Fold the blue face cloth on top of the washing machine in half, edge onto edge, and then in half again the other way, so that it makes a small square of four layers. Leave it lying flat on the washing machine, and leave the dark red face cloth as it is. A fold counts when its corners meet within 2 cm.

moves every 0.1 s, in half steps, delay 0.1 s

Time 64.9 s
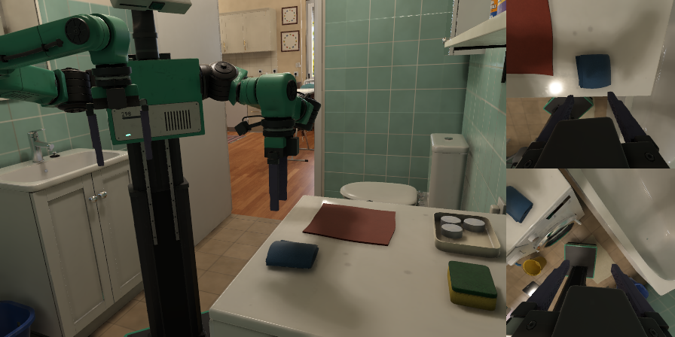C516 R436545426500600500407500463080e365498429 L512574432498600493471493405065e533535506

hold
hold
hold
hold
hold
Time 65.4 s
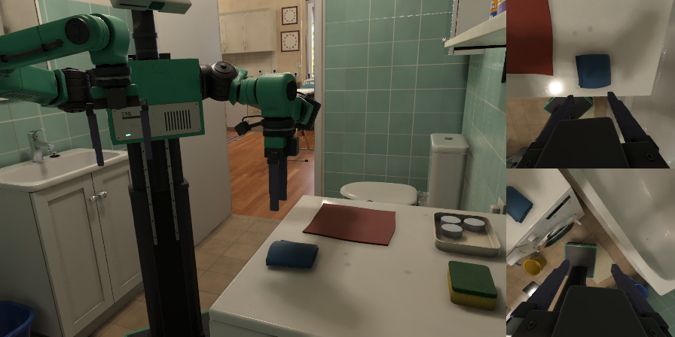C516 R436545426500600500407500463080e365498429 L512574432498600493471493405065e533535506

done
